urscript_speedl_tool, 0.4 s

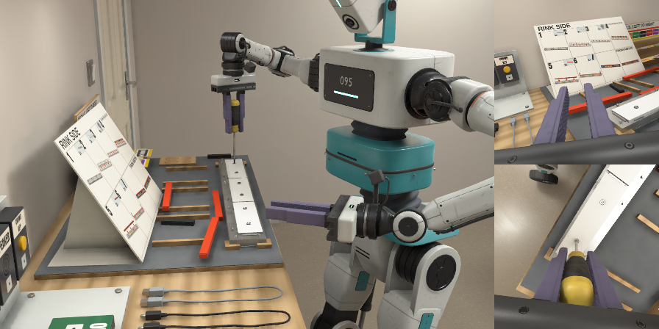R -44 380 1689, 0 100 0, -87 0 -49, 29. L 50 401 1045, -94 0 34, 34 0 94, 24. Base. Camera 531, 0 28 96, 100 1 0

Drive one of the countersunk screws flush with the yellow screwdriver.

speedl(in_tool([-0.002, 0.006, 0.000, 0.01, -0.02, 2.00]), a=5) # right
rq_move(218) # right
speedl(in_tool([0.000, 0.000, 0.000, 0.00, 0.00, 0.00]), a=5) # left
rq_move(207) # left
set_base([0.000, 0.000, 0.000])
